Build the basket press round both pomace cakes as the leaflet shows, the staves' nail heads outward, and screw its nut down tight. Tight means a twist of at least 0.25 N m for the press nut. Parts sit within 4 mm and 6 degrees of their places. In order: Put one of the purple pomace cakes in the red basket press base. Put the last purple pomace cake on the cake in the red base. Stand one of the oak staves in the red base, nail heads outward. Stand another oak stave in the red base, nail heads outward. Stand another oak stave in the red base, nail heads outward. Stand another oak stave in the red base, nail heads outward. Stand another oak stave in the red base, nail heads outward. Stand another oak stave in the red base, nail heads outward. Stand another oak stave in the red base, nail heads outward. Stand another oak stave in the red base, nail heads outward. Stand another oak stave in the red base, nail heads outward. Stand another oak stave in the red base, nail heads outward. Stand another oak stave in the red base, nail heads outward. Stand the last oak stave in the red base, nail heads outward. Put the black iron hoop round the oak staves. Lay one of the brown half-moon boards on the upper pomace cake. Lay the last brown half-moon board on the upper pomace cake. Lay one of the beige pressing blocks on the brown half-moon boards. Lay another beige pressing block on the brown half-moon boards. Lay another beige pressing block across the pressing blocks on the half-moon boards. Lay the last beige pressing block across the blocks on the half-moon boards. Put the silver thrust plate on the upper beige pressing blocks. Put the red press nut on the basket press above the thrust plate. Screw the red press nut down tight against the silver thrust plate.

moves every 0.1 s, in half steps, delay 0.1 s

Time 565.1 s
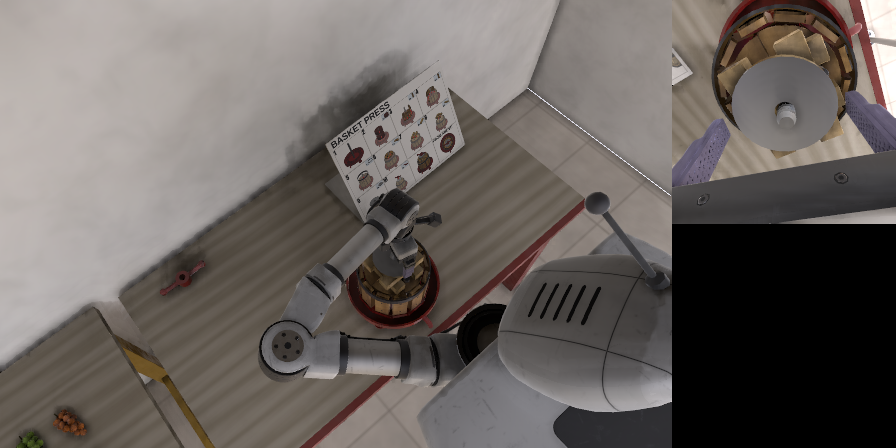C564 R513793368500600500543500410110e462724294

R500474500
R498488501
R500496500
hold
hold
hold
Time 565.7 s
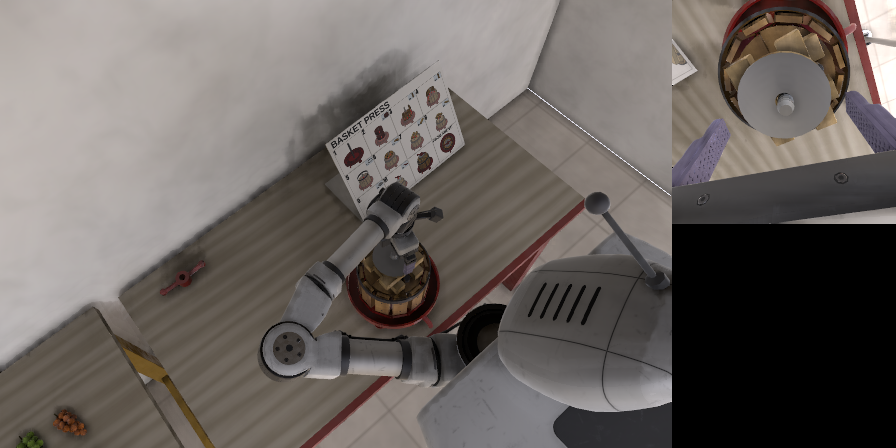C564 R513790368500600500543500410110e463722294

B503503505
B510509517
B518517531
R494502499502500499500 B525525544
B530531554
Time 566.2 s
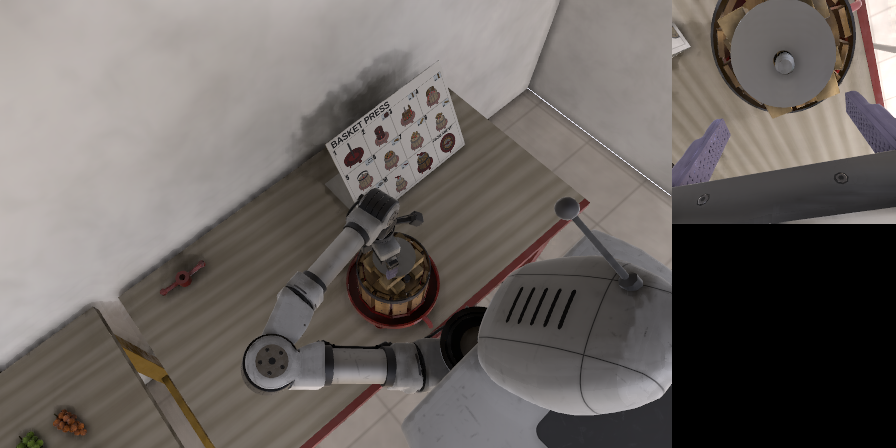C564 R494790362499600500550500414110e450722284

B535536563
R500500500 B538539568
B539541571
B538540570
B536538567
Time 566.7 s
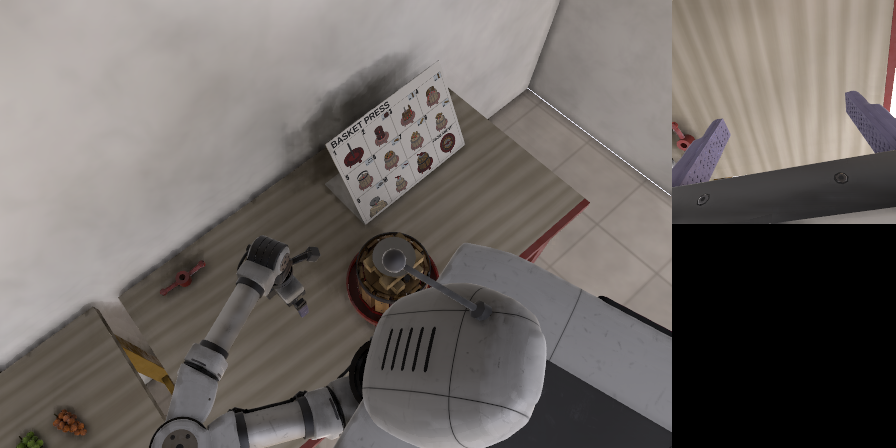C564 R439790335500600500570500429110e417722248

B533534561
B529529552
B523523541
B516516528
B508508514
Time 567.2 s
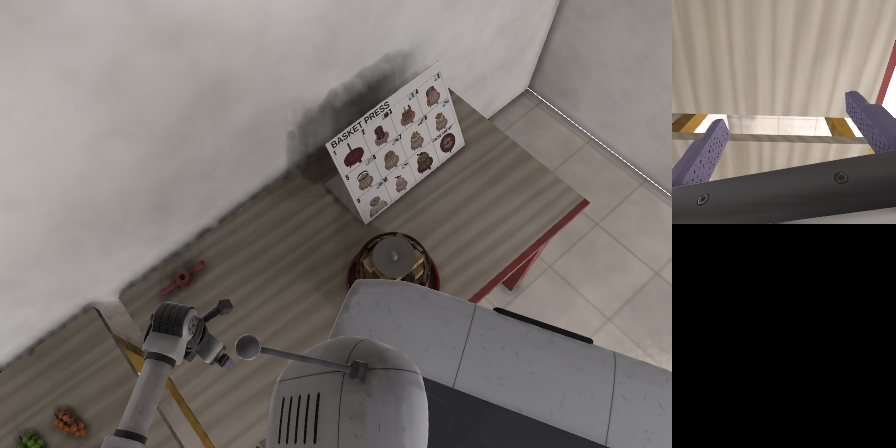C564 R405790307500600500582500443110e399722218

hold
hold
hold
hold
hold
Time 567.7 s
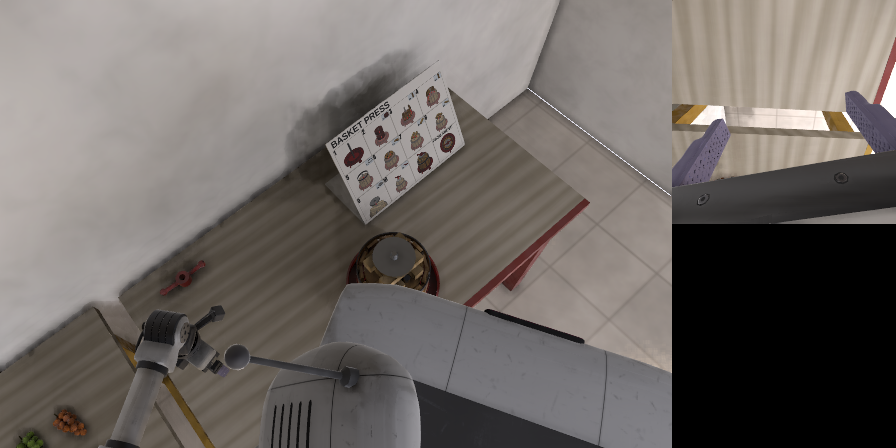C564 R405790307500600500582500443110e399722217

hold
R500502503500500500460
R495508509500502500460
R486516521500504500460
R476530543500506500460
